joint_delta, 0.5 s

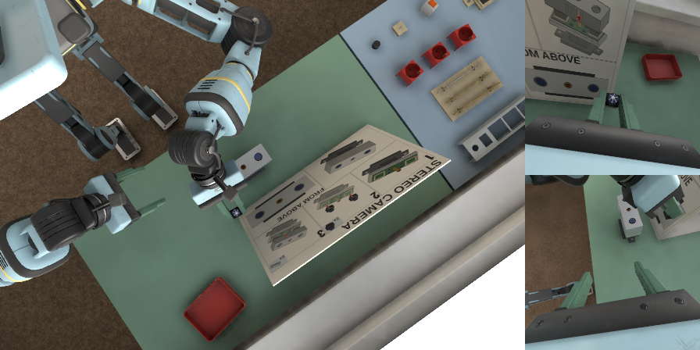R joints 96 22 -54 114 -102 81 -5, 462 33 154, 7 65 -76, 99 -10 1, 76. L joints 95 34 -56 110 39 -86 -131, 628 144 129, 68 -13 -72, -18 -98 0, 23. Torso joints 330. Base. Camera 650 206 992, -5 4 -100, 65 76 0

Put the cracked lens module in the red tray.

R464651589657603525519500 L550325450274456573466478 B500500500
